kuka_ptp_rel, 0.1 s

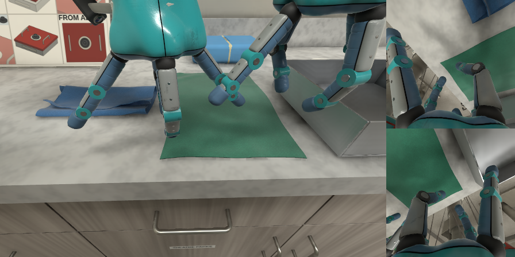R joints 79 42 -67 123 -92 97 81, 334 -116 83, 1 -6 -100, -96 -26 1, 30, tips 0 -22 124, 81 0 120, 0 21 123, -96 0 109. L joints 92 30 -84 114 -90 79 116, 329 32 52, 0 0 -100, 97 26 0, 30, tips 0 22 123, 96 0 109, 0 -22 123, -93 0 111. Torso joints 483. Base. Head 0 39. Camera 162 1 168, 78 0 -63, 0 -100 0

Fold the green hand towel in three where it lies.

R: PTP_REL {A1 -0.14, A2 -0.07, A3 -0.28, A4 0.10, A5 -0.32, A6 -0.14, A7 0.13}
R: GRIP(29.9)
L: PTP_REL {A1 -0.38, A2 0.09, A3 -0.41, A4 0.40, A5 -0.63, A6 -0.34, A7 0.31}
L: GRIP(29.7)
